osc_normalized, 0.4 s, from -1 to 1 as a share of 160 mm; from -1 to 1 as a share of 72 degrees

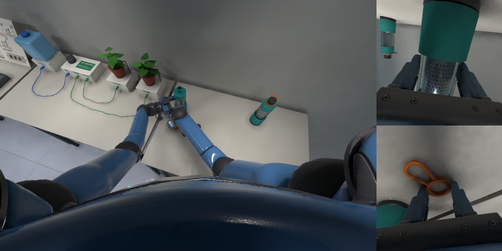R 518 58 20, 27 21 -94, -63 77 0, 42. L 629 5 96, 37 -91 -21, 92 38 0, 66. Base. Camera 93 -4 850, 44 -3 -90, -7 -100 0

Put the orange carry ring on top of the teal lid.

[-0.032, -0.021, 0.067, 0.000, 0.000, 0.000, 0.32, 0.000, 0.000, 0.000, 0.000, 0.000, 0.000, -0.18, 0.000, 0.000, 0.000]
